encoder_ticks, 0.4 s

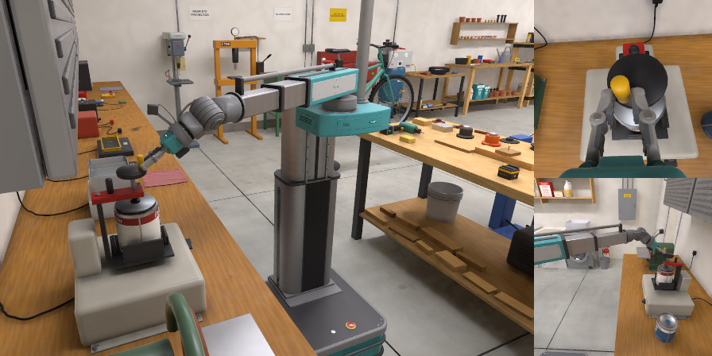R joints 60 123 158 -37 -44 46, 429 -818 382, 0 -83 -56, -100 0 0, 16. Torso joints 890. Camera 1369 -914 699, -85 38 -37, 41 91 0
2730,123,158,1627,1544,2574,16,890

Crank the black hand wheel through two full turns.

2735,133,167,1635,1543,2569,11,889
